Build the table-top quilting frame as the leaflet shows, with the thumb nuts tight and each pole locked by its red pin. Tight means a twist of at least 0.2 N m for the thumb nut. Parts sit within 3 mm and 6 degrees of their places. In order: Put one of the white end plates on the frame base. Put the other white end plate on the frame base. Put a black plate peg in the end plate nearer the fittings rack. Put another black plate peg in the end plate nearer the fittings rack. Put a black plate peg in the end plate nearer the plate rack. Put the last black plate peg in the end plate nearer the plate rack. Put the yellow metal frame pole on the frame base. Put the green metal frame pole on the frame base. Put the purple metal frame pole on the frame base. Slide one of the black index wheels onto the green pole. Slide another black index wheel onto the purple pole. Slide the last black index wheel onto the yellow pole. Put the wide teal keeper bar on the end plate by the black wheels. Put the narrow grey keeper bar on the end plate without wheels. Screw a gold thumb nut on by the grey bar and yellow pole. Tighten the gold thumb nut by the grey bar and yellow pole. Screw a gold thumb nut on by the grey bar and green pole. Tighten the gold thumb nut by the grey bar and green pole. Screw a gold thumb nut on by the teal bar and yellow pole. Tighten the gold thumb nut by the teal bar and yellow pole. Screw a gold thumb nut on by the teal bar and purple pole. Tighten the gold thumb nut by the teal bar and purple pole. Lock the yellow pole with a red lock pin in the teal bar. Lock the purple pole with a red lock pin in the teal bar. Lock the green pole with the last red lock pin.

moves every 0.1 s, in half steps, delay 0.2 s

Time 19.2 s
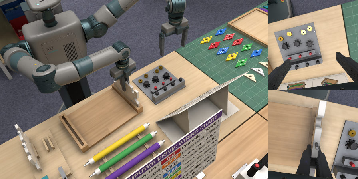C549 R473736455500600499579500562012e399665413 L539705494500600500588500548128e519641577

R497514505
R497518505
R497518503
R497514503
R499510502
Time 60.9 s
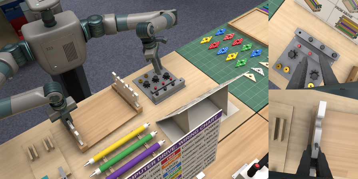C549 R405741401499600499579501562012e323676381 L522724472530595490475497403032e538690550

R502498506 L548484469480528470500
L548488469478528471500
L548486469478528471500
L547482467478528471500
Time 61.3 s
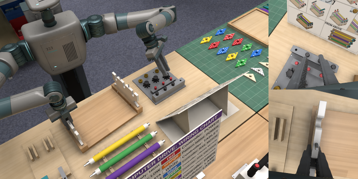C549 R405741401499600499579501562012e323676381 L531722467543586474459493409032e538689556

L545480466480528470500e491522546
Re500504500 L545480466480526470500
L545480466480528470500e490520548
L545480466478528471500
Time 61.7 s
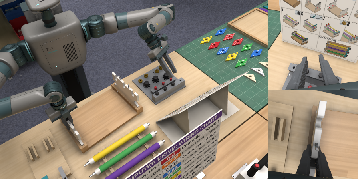C549 R405741401499600499579501562012e323676381 L539719461551575457444491418032e536691565

L543484468478528471500
L543482468478528471500
L540482471480526470500
L537482474480524472500
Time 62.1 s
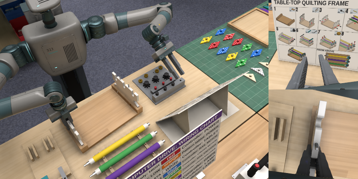C549 R405741401499600499579501562012e323677381 L547717455554560441430493429032e534694574

L529484478484522477500e487496537
L522486482487518481500
L518488489490514486500
L511494493493510489500
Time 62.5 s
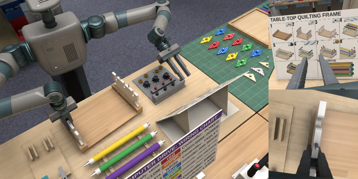C549 R405741401499600499579501562012e323677381 L553714450553545428420498439032e532695581

L507496496
hold
L500496500498502499500
L499496502
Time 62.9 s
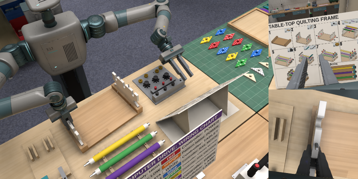C549 R405741401499600499579501562012e323676381 L555714449551540424417500444032e531694585

hold
hold
hold
L492508510502498501500
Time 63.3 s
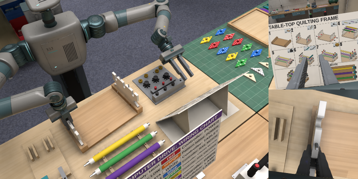C549 R405741401499600499579501562012e323676381 L556713449551539423417500445032e530694585

L485522522505494503500
L473540538508490506500
L462556551511488510500
L452570560514484513500
L447576565516484512500
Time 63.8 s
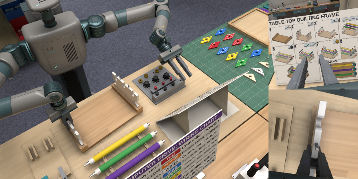C549 R405741401499600499579501562012e323676381 L554717452552541426418500442032e530694586

L449574565516484512500
L453566560515486511500
L465554546513488509500
L476546533510492506500
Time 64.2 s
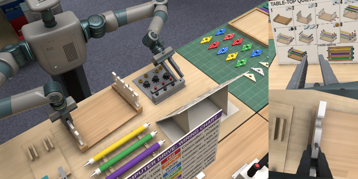C549 R405741401499600499579501562012e323676381 L546729462555551434424499436032e529694589

L484538519505494505500
L490536511
L495534503
L498532501
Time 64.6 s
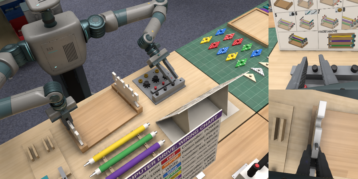C549 R405741401499600499579501562012e323676381 L541737468557556440427500431032e529694589

L500530500
L501526502
L501518502
hold
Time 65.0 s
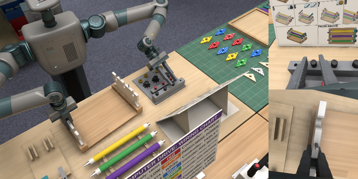C549 R405741401499600499579501562012e323676381 L541743468557557441428500431032e529695588

hold
hold
L500498500500500500494
L499498498500500500468
hold
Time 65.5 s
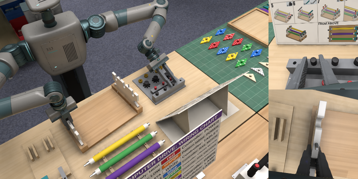C549 R405741401499600499579501562012e323676381 L541746468557557441428500431032e529696588

L500498500
hold
hold
hold
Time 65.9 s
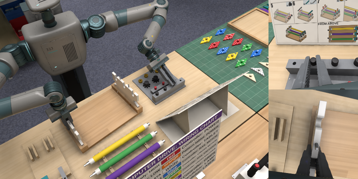C549 R405741401499600499579501562012e323676381 L541746468557557441428500431016e529696588

hold
L501484502
L501470502
L498452501
L498444499
L498440499
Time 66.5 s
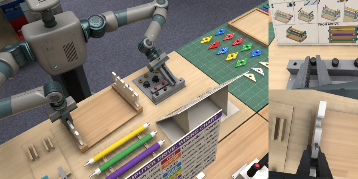C549 R405741401499600499579501562012e323676381 L541744468557558441428500431016e529696588

L496438501
L496442501500500500500
L496448501501498502500
L494460500500494508500
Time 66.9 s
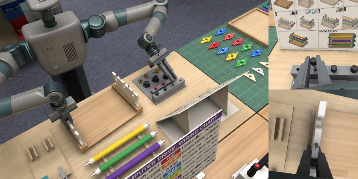C549 R405741401499600499579501562012e323676381 L541735467557558441428500431016e529694588

L489474499501490512500
L483490498501486520500
L477498498503480528500
L470506497503478534500
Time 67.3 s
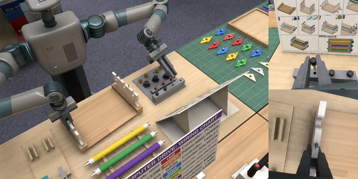C549 R405741401499600499579501562012e323676381 L540728467556560443430497429016e530694587

L468506496503476536500
L467508494503476536500
L467508494503474536500
L467508494503474536500
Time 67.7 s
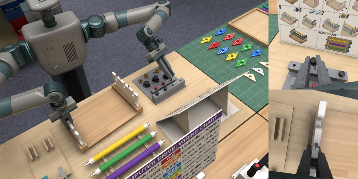C549 R405741401499600499579501562012e323676381 L537729467551570450440487421016e533694579

L466508494503476536500
L466508494503476536500
L466508494503476536500
L466508494503476536500
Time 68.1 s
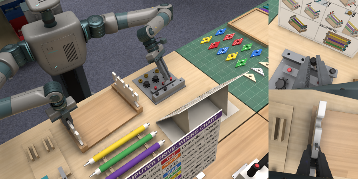C549 R405741401499600499579501562012e323676381 L531730465542580458456477413016e535695570

L464508495503476536500
L464506495503476536500
L466506494503476536500
L465506493501476537500
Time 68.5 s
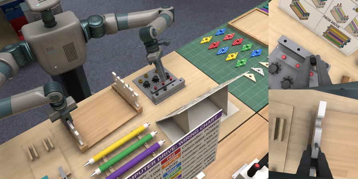C549 R405741401499600499579501562012e323676381 L526732464529589464474471408016e537695564

L465506493501474537500e503498481
L465504493501474537500
L465504493503476536500
L465504493503476536500
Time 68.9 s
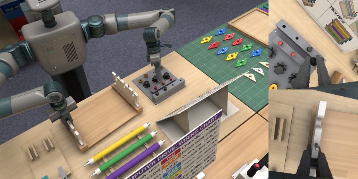C549 R405741401499600499579501562012e323676381 L520734463514594468494469405016e537695561

L465504491503476536500
L463504493501476537500
L463504493501476537500
L465502493501476537500
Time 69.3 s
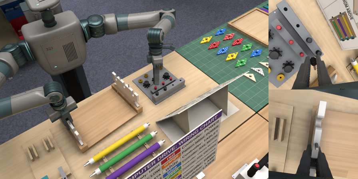C549 R405741401499600499579501562012e323676381 L515735461499596471514471405016e538695559

L465502491503476536500
L466500488503476536500
L466502488503476536500
L466502488501474535500
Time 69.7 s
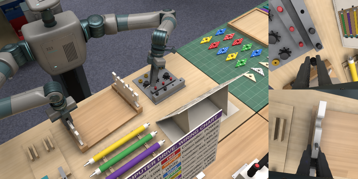C549 R405741401499600499579501562012e323676381 L509735459483594471533477408016e537697559

L466500490501474535500
L466500490503476534500
L466500490503478534500
L473506491501482529500
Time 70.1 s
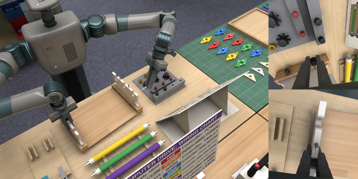C549 R405741401499600499579501562012e323676381 L503736457468589469549487414016e537698560

L480512493502486522500
L487524497
L489536499500496508500
L494546500
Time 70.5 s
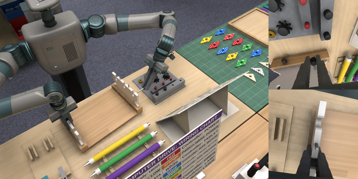C549 R405741401499600499579501562012e323676381 L499737455457583465560498420016e537700561

L496552501
L498554501500498500500
L501554502
L501544502
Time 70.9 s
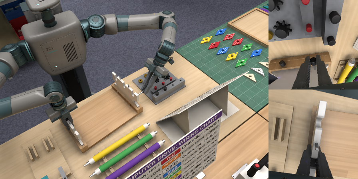C549 R405741401499600499579501562012e323676381 L498744455454582465561500421016e537702562

L499532502
L499518502e499500498
hold
hold
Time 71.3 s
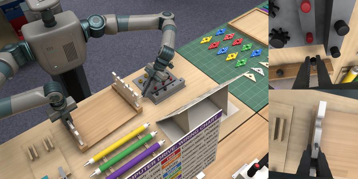C549 R405741401499600499579501562012e323676381 L498752455455582465562500421016e536704563

hold
hold
L494496500
L489494497
L486494493
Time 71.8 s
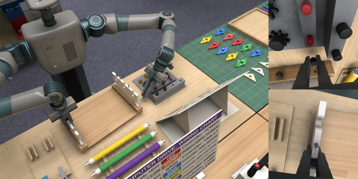C549 R405741401499600499579501562012e323676380 L498754455455582465562500421016e536704563

L486494493
L488496495
hold
hold
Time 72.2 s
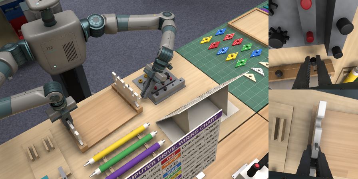C549 R405741401499600499579501562012e323676380 L497753454455582465562500422016e536704562

hold
hold
L496498499
L493496496
L490496494
